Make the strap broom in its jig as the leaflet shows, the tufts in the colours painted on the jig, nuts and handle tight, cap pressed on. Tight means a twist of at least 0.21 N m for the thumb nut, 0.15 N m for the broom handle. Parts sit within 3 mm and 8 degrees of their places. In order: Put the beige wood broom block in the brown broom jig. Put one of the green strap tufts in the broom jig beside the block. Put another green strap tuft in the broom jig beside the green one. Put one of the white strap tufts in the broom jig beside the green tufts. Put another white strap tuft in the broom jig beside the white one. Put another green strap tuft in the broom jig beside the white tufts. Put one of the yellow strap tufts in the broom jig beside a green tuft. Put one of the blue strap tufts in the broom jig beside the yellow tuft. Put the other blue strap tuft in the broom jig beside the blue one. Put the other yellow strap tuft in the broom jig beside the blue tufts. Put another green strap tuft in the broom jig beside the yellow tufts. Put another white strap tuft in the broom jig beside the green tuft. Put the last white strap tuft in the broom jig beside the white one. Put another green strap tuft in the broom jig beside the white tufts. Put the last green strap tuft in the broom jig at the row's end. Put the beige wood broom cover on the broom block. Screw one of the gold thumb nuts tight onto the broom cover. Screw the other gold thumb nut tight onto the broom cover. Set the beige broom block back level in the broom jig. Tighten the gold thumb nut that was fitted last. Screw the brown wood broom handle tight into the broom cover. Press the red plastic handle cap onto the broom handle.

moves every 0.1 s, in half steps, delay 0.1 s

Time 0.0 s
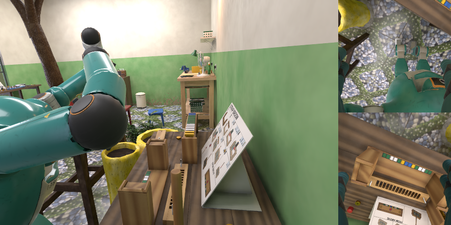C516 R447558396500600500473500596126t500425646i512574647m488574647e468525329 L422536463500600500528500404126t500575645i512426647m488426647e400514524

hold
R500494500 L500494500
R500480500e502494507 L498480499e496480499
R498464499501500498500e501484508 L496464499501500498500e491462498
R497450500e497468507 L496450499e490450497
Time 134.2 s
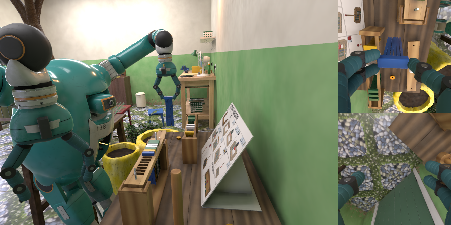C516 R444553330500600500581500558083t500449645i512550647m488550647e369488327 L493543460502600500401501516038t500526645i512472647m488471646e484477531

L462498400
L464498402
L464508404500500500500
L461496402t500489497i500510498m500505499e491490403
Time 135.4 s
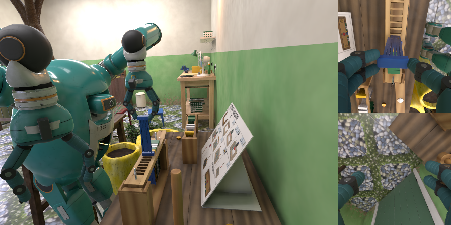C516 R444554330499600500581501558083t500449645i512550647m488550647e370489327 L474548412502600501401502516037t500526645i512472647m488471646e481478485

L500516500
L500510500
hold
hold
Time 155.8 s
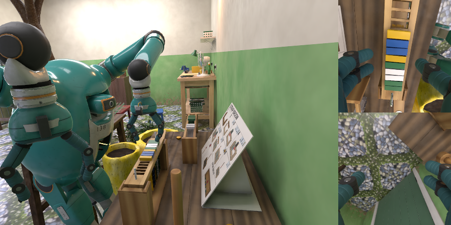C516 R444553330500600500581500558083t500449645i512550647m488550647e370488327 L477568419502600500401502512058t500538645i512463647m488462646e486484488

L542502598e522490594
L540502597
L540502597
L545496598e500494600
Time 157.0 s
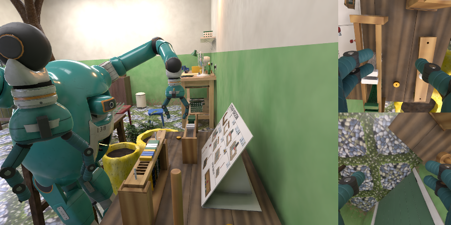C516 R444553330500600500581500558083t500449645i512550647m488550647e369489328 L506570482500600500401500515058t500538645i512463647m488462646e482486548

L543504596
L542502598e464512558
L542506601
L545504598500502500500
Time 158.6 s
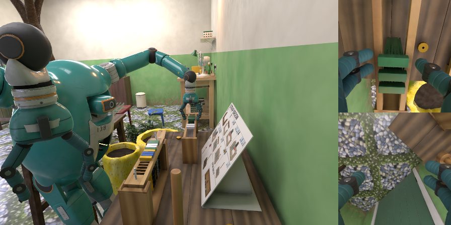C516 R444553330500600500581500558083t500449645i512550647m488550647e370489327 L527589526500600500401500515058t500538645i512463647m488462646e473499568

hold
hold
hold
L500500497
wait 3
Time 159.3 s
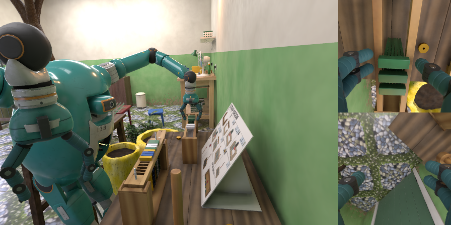C516 R444553330500600500581500558083t500449645i512550647m488550647e370489327 L527589526500600500401500515058t500538645i512463647m488462646e473499568

Lt500495500i500505500m500505500
hold
Lt500495500i500505500
Lt500495500i500505500m500504500
Lt500495500i500505500m500504500
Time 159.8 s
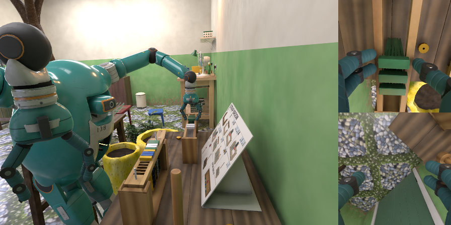C516 R444553330500600500581500558083t500449645i512550647m488550647e370489327 L527589526500600500401500515049t500533645i512467647m488467646e473499568

Lt500495500i500505500m500504500
Lt500495500i500505500m500504500
Lt500495500i500501500m500504500
Lt500498499i500502499m500501500
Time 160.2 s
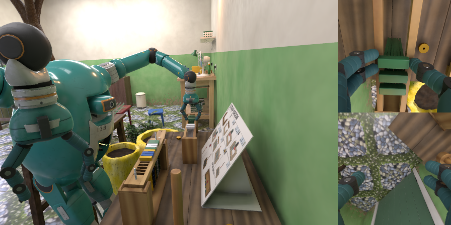C516 R444553330500600500581500558083t500449645i512550647m488550647e370489327 L527589526501600500401501515041t500528646i512470647m488470646e473499568

Lt500495498i500505498m500504499
Lt500491497i500509498m500508498
Lt500490497i500510498m500509498
hold
Lt500491498i500510498
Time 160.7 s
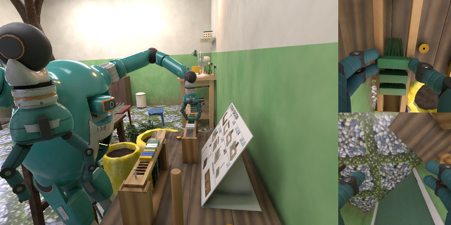C516 R444553330500600500581500558083t500449645i512550647m488550647e370489327 L527589526501600500401501515039t500527645i512470647m488470646e473499568

hold
hold
L500490500
L500480500e497488497
L501470498
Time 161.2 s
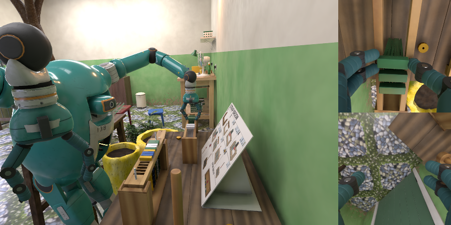C516 R444553330499600500581500558083t500449645i512550647m488550647e370488327 L527587526500600500401500515038t500526645i512472646m488471646e473498568

L501464498
L498454499
L501432498
L500420500
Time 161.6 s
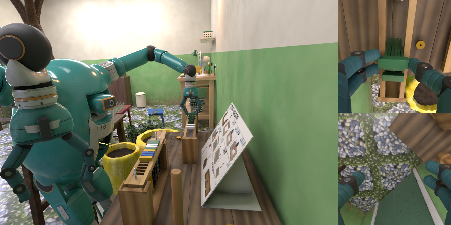C516 R444553330499600500581500558083t500449645i512550647m488550647e370488327 L527577526501600500401501515038t500527645i512472646m488471646e470494569

L500412500
L500408500
L500408497
L493410487e491470492
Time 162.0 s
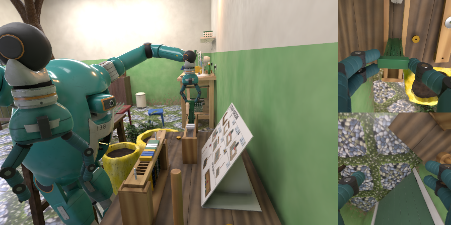C516 R444553330500600500581500558083t500449645i512550647m488550647e370488327 L527557525501600499401501515038t500527645i512472646m488471646e467490570

L487416472
L475438444
L464466420
L460486403e520478465
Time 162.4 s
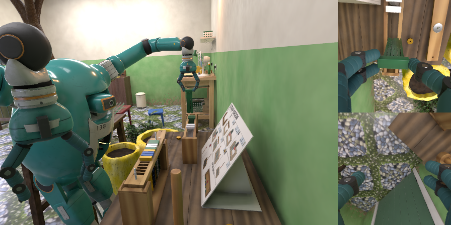C516 R444553330499600500581500558083t500449645i512550647m488550647e370488327 L522544514501600500401501515038t500527645i512472646m488471646e468484567

L459496398
L456500398
L456492398498502499500
L455500400e528474443
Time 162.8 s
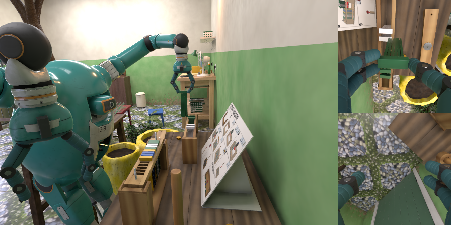C516 R444553330500600500581500558083t500449645i512550647m488550647e369489327 L512543493501600500401501516038t500527645i512472646m488471646e473480557

L456500398
L457498397
L458504399e526480423
L458498402
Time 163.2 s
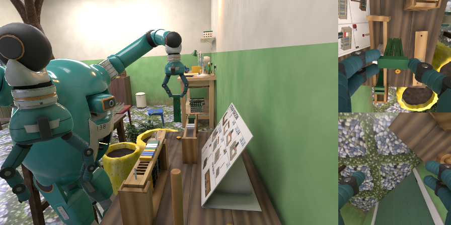C516 R444553330499600500581500558083t500449645i512550647m488550647e370488327 L503543471501600500401501516038t500527645i512472646m488471646e479474541

L454498404
L455492402500500497500
L456500401e509482409
L456500401
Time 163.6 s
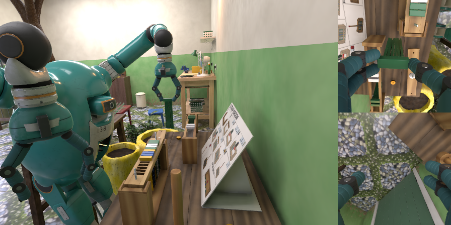C516 R444553330500600500581500558083t500449645i512550647m488550647e369489328 L493543450502600501401501516038t500527645i512472646m488471646e482471523

L456498401
L458498399e494492405
L459500398498500499500
L459500398
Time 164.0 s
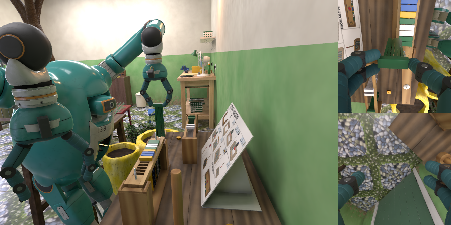C516 R444552330500600500581500558083t500449645i512550647m488550647e369488327 L483542428502600500401502516038t500527645i512472646m488471646e481469501

L461506402
L463498406e472506411
L463498412
L472514436
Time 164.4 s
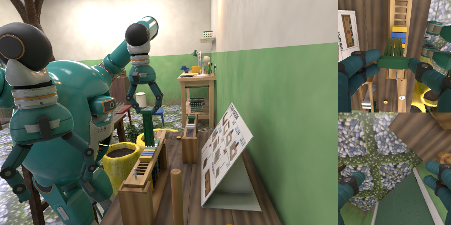C516 R444553330499600500581501558083t500449645i512550647m488550647e370490328 L475543408502600501401501516038t500527645i512472646m488471646e476472481

L482524462
L494538488
L500532497
L502522501
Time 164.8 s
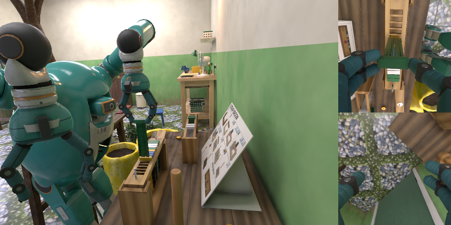C516 R444553330500600500581500558083t500449645i512550647m488550647e369489328 L472549403502600500401502516038t500527645i512472646m488471646e475475476

L500516500
hold
hold
hold
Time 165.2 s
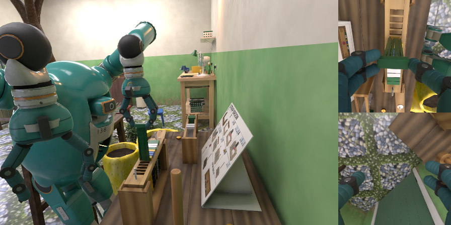C516 R444553330500600500581500558083t500449645i512550647m488550647e369489328 L472551403502600500401502516038t500527645i512472646m488471646e475476476

L499502502498500499500
L496506502498502499500
L497508500
L500508500
L500508500
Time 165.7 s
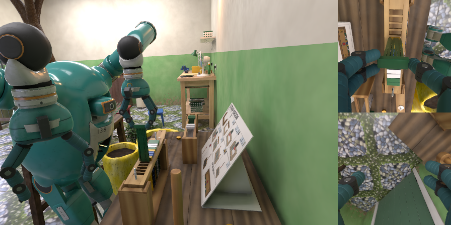C516 R444553330500600500581500558083t500449645i512550647m488550647e369489328 L472552403503600499401503517038t500527645i512472646m488471646e476476476

L500508500
Lt500490498m500509498
L500502500
hold
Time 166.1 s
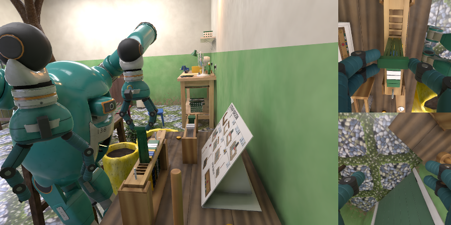C516 R444553330500600500581500558083t500449645i512550647m488550647e369489328 L472553403503600499401503517038t500527645i512472646m488471646e476477476

hold
L500502500
L500506500
L502508501
